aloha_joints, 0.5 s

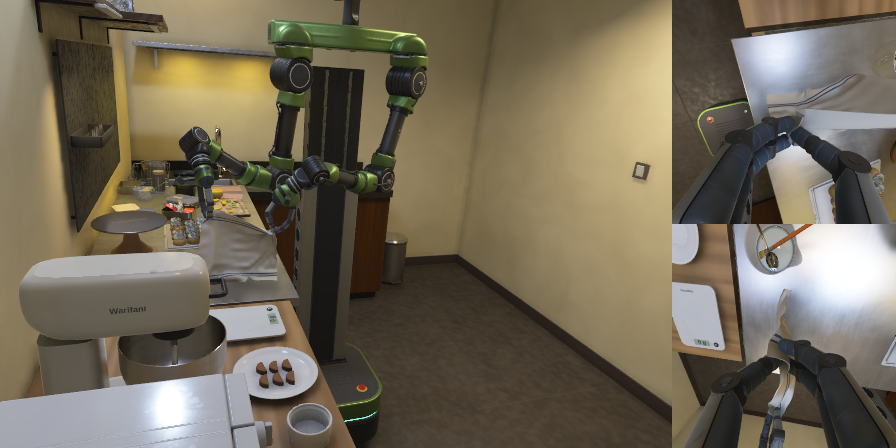R joints 72 1 122 52 -109 124, 284 -519 1139, 12 11 -99, -98 -17 -13, 0, tips 0 -7 145, 12 2 147, -12 2 147. L joints -61 12 95 33 -66 131, 296 -297 1080, 6 -23 -97, -27 -94 21, 0, tips 0 15 144, 12 3 145, -12 2 146. Torso joints 830. Camera 1767 -591 1606, -90 30 -31, 30 95 7
[-1.063, 0.214, 1.666, 0.573, -1.151, 2.283, 0.00, 0.000, 0.015, 0.144, 0.012, 0.003, 0.145, -0.012, 0.002, 0.146, 1.258, 0.009, 2.134, 0.905, -1.910, 2.161, 0.00, 0.000, -0.007, 0.145, 0.012, 0.002, 0.147, -0.012, 0.002, 0.147, 0.830]

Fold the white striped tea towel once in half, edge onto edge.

[-1.065, 0.155, 1.711, 0.631, -1.077, 2.232, 0.00, 0.000, 0.000, 0.137, 0.012, 0.014, 0.138, -0.012, 0.015, 0.139, 1.304, -0.048, 2.164, 0.845, -1.893, 2.110, 0.00, 0.000, 0.013, 0.135, 0.012, -0.015, 0.139, -0.012, -0.015, 0.139, 0.830]
